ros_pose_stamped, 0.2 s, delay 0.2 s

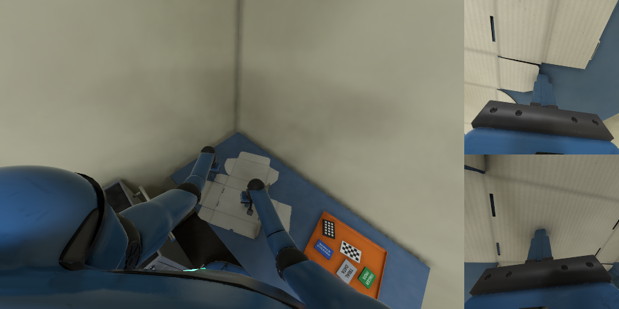R 479 57 15, 1 13 -99, -32 94 12, 0. L 597 301 17, 0 -5 -100, 2 100 -5, 0. Base. Camera 101 24 893, 61 19 -77, 30 -95 0
right_pose: {position: {x: 0.4789, y: 0.0567, z: 0.0154}, orientation: {x: -0.163, y: 0.985, z: 0.062, w: 0.017}}
right_gripper: {position: 0.0000}
left_pose: {position: {x: 0.5973, y: 0.3011, z: 0.0167}, orientation: {x: 0.011, y: 1.000, z: -0.025, w: 0.003}}
left_gripper: {position: 0.0000}
base: {forward: 0.0000, left: 0.0000, turn_left: 0.000}

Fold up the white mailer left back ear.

right_pose: {position: {x: 0.4760, y: 0.0538, z: 0.0041}, orientation: {x: -0.162, y: 0.985, z: 0.061, w: 0.012}}
right_gripper: {position: 0.0003}
left_pose: {position: {x: 0.5962, y: 0.2913, z: 0.0414}, orientation: {x: 0.015, y: 0.995, z: -0.089, w: 0.031}}
base: {forward: -0.0001, left: -0.0001, turn_left: 0.000}
